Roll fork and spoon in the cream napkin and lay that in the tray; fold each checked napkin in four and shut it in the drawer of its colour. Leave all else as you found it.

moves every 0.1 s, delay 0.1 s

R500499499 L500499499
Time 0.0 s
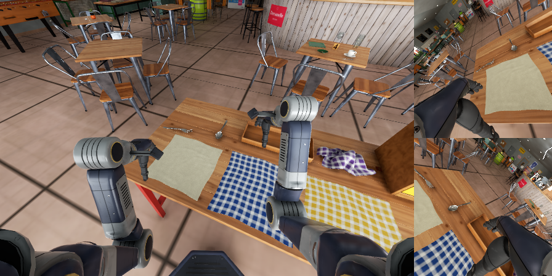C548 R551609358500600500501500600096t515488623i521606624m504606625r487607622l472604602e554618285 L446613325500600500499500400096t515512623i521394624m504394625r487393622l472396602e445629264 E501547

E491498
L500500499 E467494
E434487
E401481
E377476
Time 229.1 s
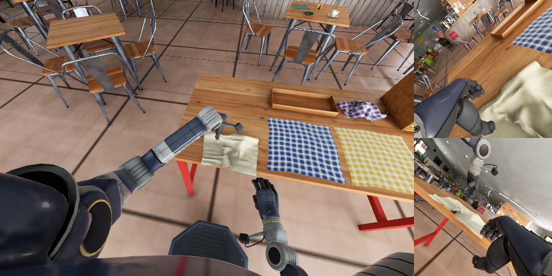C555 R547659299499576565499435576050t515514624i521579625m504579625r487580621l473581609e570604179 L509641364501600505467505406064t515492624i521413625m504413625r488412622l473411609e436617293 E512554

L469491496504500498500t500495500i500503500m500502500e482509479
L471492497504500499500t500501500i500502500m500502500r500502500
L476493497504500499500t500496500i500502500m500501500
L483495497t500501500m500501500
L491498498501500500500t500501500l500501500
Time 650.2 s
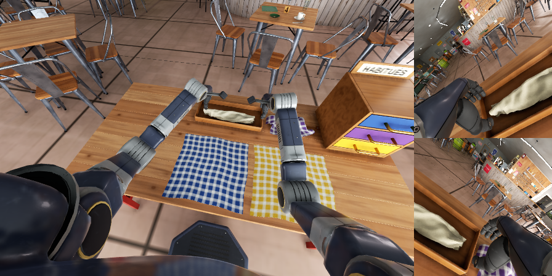C555 R565633387503598517519483597050t515514625i521579625m504579625r487580621l472582609e565613276 L497633402504598517481518403050t515486624i521421625m504421625r487420622l473419610e443604306 E512554

B467453499
B465449499
B463447500
B462445500
B461444500
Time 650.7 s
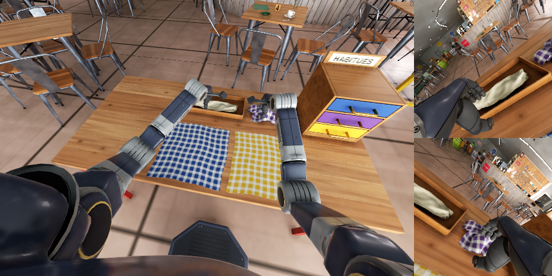C555 R565633387503598517519483597050t515514625i521579625m504579625r487580621l472582609e565613276 L496633402503598517481517403050t515486624i521421625m504421625r487420622l473419610e443604306 E512554

B462445500
B463447500
B465450499
B468454499
B473460500
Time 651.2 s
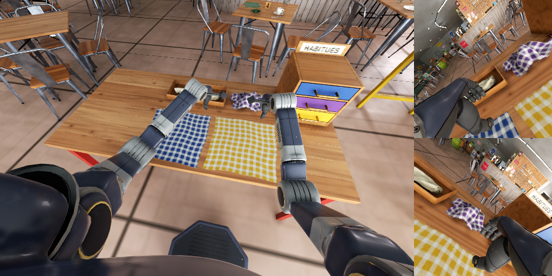C555 R564633388503598517519483597050t515514625i521579625m504579625r487580621l472582609e563613278 L496633403503598517481518403050t515486624i521421625m504421625r487420622l473419610e442604307 E512554

B477467500
B482474500
B487482500
B493490500
hold
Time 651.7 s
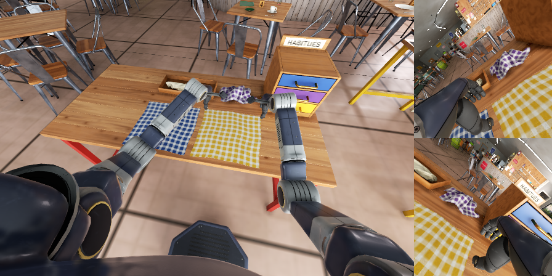C555 R564633388503598517519483597050t515514625i521579625m504579625r487580621l472582609e561612280 L496633403503598517481518403050t515486624i521421625m504421625r487420622l473419610e440604309 E512554

hold
hold
hold
hold
hold
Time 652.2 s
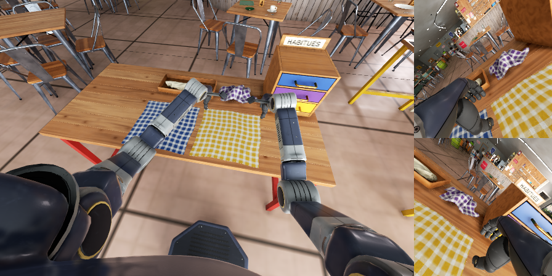C555 R565633387503598517519483597050t515514625i521579625m504579625r487580621l472582609e562613279 L497633402503598517481517403050t515486624i521421625m504421625r487420622l473419610e441604308 E512554

hold
hold
hold
hold
E493500
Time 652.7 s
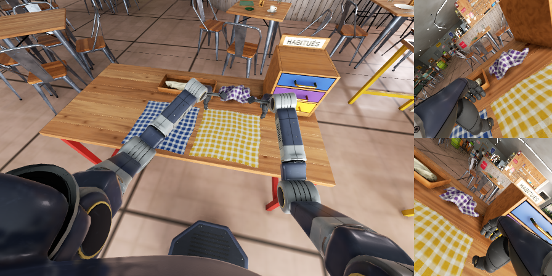C555 R565633387503598517519483597050t515514625i521579625m504579625r487580621l472582609e562613279 L497633402503598517481517403050t515486624i521421625m504421625r487420622l473419610e441604308 E512554

E473500
E448500
E433500
E441500
hold
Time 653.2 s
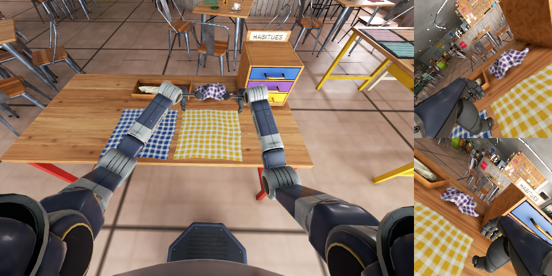C555 R525633399499598517495483598050t515514625i521579625m504579625r487580621l472582609e549613293 L456633397499598518505518402050t515486624i521421625m504421625r487420622l473419610e424604293 E498554

hold
hold
hold
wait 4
L503501497500501499500
L509503494500502498500
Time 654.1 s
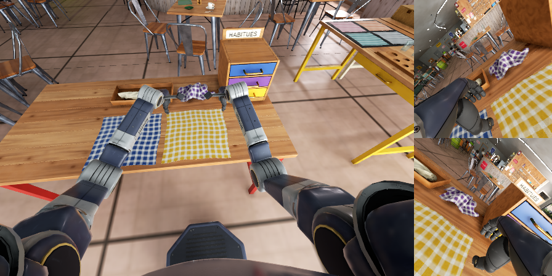C555 R516633400498598517490483598050t515514625i521579625m504579625r487580621l472582609e545613296 L446633394498598517510518402050t515486624i521421625m504421625r487420622l473419610e420605288 E494554

L515505490501504497500e507510493
L521508486501506496500e511516488
L525510482501507495500e513518485
L526510478502507494500e514520481
L526510475502508494500e515522476
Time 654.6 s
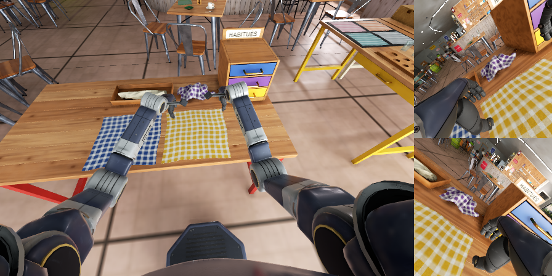C555 R516633400498598517490483598050t515514625i521579625m504579625r487580621l472582609e545612296 L457637388507598519502519402050t515486624i521421625m504421625r487420622l473419610e426613280 E494554

L525509472503508493500e517523472
L521509469504507493500e518523467
L515508467504505494500e518521463
L509508465504504495500e517519461
L502507464505503497500e517516457
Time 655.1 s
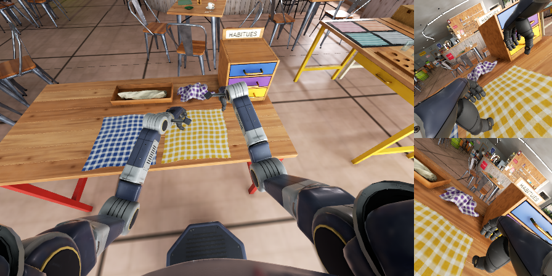C555 R516633400498598517490483598050t515514625i521579625m504579625r487580621l472582609e545613296 L468642372521595524492526404050t515486624i521421625m504421625r487420622l473419610e435626261 E494554

L495507463505501499500e516513455
L489506462504500500500e514509455
L483506462503499502500e512505455
L480505463503498503500e511502456
L478505464503498505500
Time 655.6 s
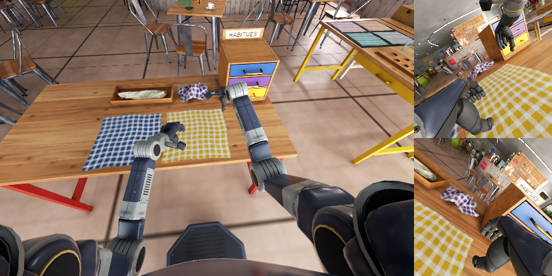C555 R516633401498598517490483598050t515514625i521579625m504579625r487580621l472582609e545612296 L463645353521593531492534406050t515486624i521421625m504421625r487420622l473419610e443630235 E494554

L477504466503498506500
L477502469502498507500
L478500472501498507500
L482499476500498506500e501494477
L486499481500499505500e499495482
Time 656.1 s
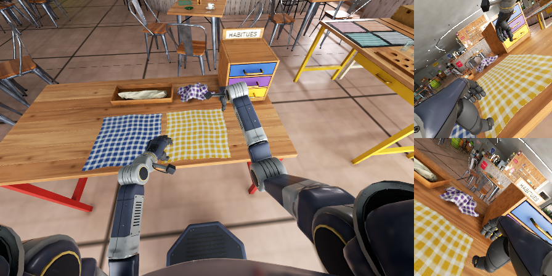C555 R516633401498598517490483598050t515514625i521579625m504579625r487580621l472582609e545612297 L451647336509593536492537407050t515486624i521421625m504421625r487420622l473419610e447627217 E494554

L490499486500500504500e500497488
L493500492500499503500e500498493
hold
hold
L500499499
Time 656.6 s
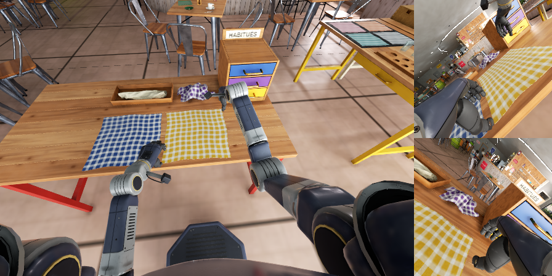C555 R516633401498598517490483598050t515514625i521579625m504579625r487580621l472582609e545612297 L447647331503593536491536407050t515486624i521421625m504421625r487420622l473419610e446626213 E494554

hold
R500499498t500501500
R501501491501499500500 L500501499
R502504483i500499500r500499500l500499500 Lt500499500
R503506476502498501500 L501501498
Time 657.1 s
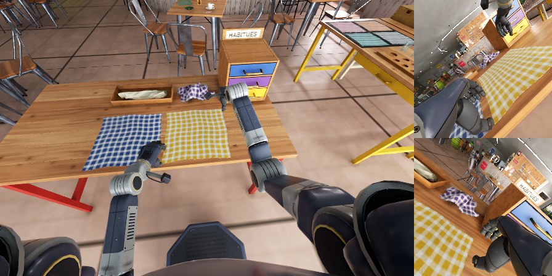C555 R516633398498598518489482598049t515515625i521579625m504579625r487580621l472582609e546615293 L447647331503593536491536407050t515486624i521421625m504421625r487420622l473419610e447626213 E494554

R503506471503497501500t500501500 L501501497
R504507467503497500500m500499500
R504508464503497500500m499500500r500499500l501499500 L500501498r500501500
R504509462503496501500m500499500 L500502498i500501500m500501500
R504509461503496501500 L500502497i499500500l500501500
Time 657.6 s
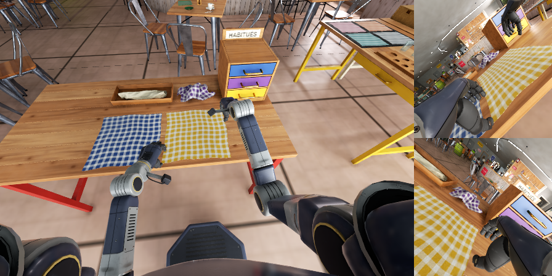C555 R518637382496597523484476596048t515516625i521578625m504579625r487579621l472581609e549625275 L447648330503593536491536407049t515485624i521421625m504421625r487421622l473419610e447626212 E494554

R504509460503496501500i500499500 L500502497i500501500
R505510459503496501500i500499500r500499500l500499500 L500502498
R505510460503496500500t500501500m500499500 L501502498
R505510461503497500500m499500500 L501502497
R505510462503497501500t500505500i500497500m500499500 L500503498t500499500i500501500
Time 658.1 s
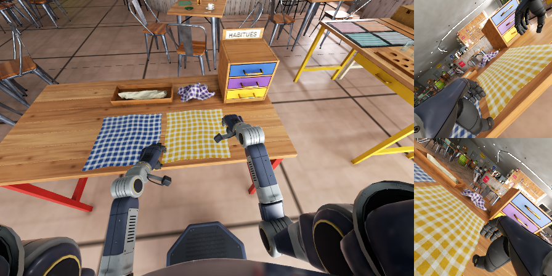C555 R520643361493595529477470593047t515516625i521578625m504578625r487578621l473580609e549630249 L447649330503593536491536407048t515485624i521422625m504422625r487421622l473419610e447625211 E494554

R504510464503496501500t500501500i500499500 L500503498i499500500r500501500
R503511467502497501500 L501502498t501495500i500502500m500502500
R503511470502497500500m500499500r500499500l500499500 L501503498t500499500i500501500m500501500
R503511475502497500500 L500504499
R502511479502498500500t500501500r500499500 L500504499l500501500
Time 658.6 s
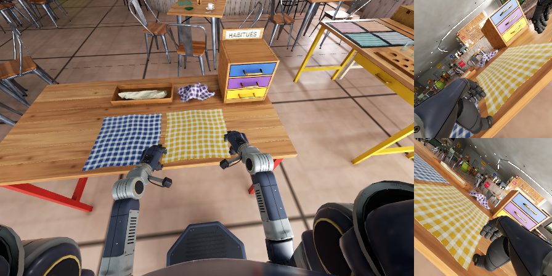C555 R522648343490594534472465589044t515517625i521576625m504577625r487577621l473579609e548627227 L447651329503593536491536407044t515482624i521423625m504423625r487422622l473419610e447625211 E494554

R502511485i500499500m500499500 L500504499
R501511490 L500504499
R500511495500499501500 L500506499
R500512498 L501509499
R500514499 L501512499
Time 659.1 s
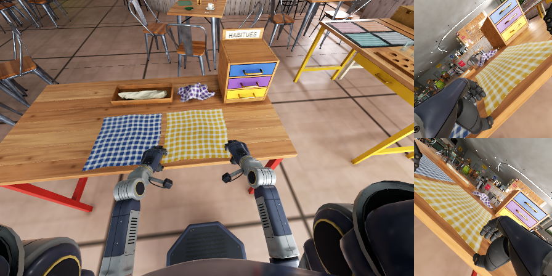C555 R523655338488593535471463588042t515518625i521576625m504576625r487577622l473579609e548625221 L447654329503593536491536407045t515483624i521423625m504423625r487422622l473420610e446625210 E494554

R500515499 L500513499
R500514499 L500514499
R500512499 L500514499
R500509499 L500511499
R500506499 L500507499
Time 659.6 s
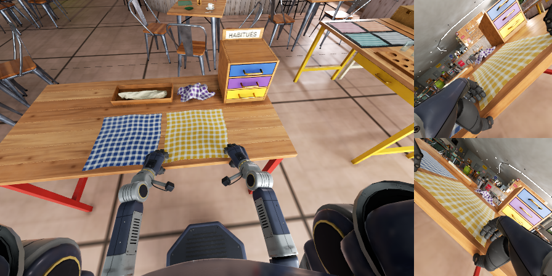C555 R523662338488593535471463588042t515518625i521576625m504575625r487577622l473579609e549624221 L447661329504593536491536407045t515483624i521423625m504423625r487422622l473420610e446624209 E494554

R500506498 L500505499500500500500
R500506499t500501500i500499500m500499501r500498500l500498500 Lt500498500i500502500m500502500r500502500l500501500
R500506499499500500500t500505500i500497500m500500501r500494500l500494500 L500504499500500500500t500495500m500501500r500506500l500505500
R500506498500500500500t500502500m500499501r500498500l500499500 L501504498501500499500t500498500m500502500r500503500l500501500
R500506497501500500500t500504500r500496500l500496500 L501504497502501499500t500496500i500502500m500501501r500504500l500504500
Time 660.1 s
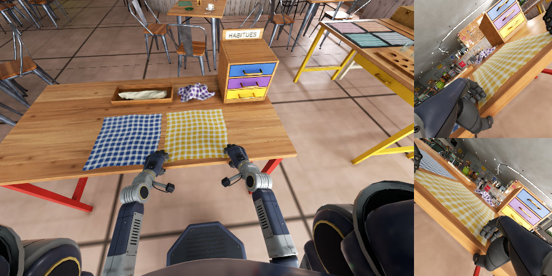C555 R523662338488592537471461588040t515521625i521575626m504576625r487573622l473575609e549624220 L447662329503592539491539408043t515481624i521423625m504422625r487426622l473423610e446624209 E494554

R500506496502500501500t501510498i500493499m500497500r500497500l500497500 L501504496503501499500t501489498i500507499m500504500l500503500
R500506495503499502500t502520495i500488498m500494499 L502504496504500499500t500498500i500504500r500501500l500502500
R499506495504499502500t502521494i500486497m500492499r500498500l500497500 L502504495505500499500t499500500i500505500m500505500r500501500l500501500
R498506495506499502500t501512497i500490498m500494499r500498500 L502504495506500499500t500503500m500505500
R499506496507500502500t500505499i500494499m500497500r500498500l500498500 L501505495507500499500t500502500i500504500m500505500r500502500l500502500
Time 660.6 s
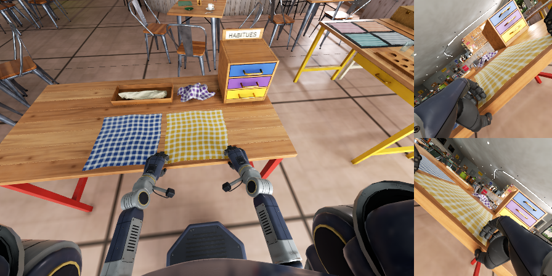C555 R522662337485588545472452583027t516530623i521571625m504573624r487569621l472571609e554622216 L448662328505588547491547412037t515477624i521426625m504424625r487428622l473426610e442622204 E494554

R500507496507500503500t500500501i500497500r500497500l500498500 L500505495508500499500m500505500
R500507496508500503500 L500505496509500499500t500496500m500501500r500503500l500503500
R500507496507500502500i500496500m500498500l500498500 L500505496508500500500t500497501i500504500m500506500r500501500
R500506497506500502500t500501499m500497500 L500504496507500500500t501493499i500506499m500503499r500503500l500504500
R500505498504500501500t500502499i500494499m500496500l500498500 L500503498504500499500t500500501i500503499r500500499l500500499
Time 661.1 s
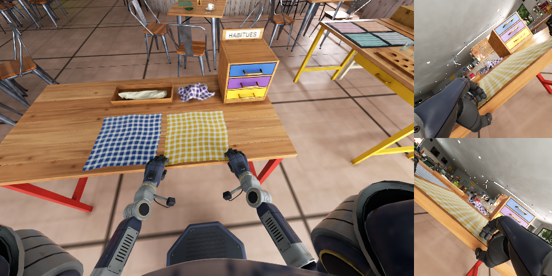C555 R522663335481579558476439575027t515530624i521571625m504573625r487567622l472569610e572619218 L448663326506579561492561421033t515475624i521428626m504426626r487431622l473429610e425618202 E494554

Lt500496499i500504499m500503499r500504500l500503500
Lt501489497i500508498m500505499l500502500
Rr500499500 Lt499500500i500500501m500501500r500499500l500499500
Lt500496500i500503500m500502500r500501500l500500499
Lt500498500
